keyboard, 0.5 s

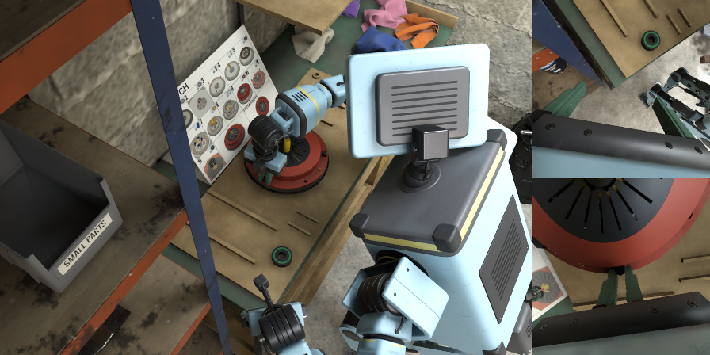R -4 1166 808, -1 100 0, 88 0 -48, 14. L 10 1083 381, -9 88 47, 98 0 19, 110. Base. Camera 1237, 0 82 57, 100 0 0

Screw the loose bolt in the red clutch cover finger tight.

R> a3 w3 e30 x14
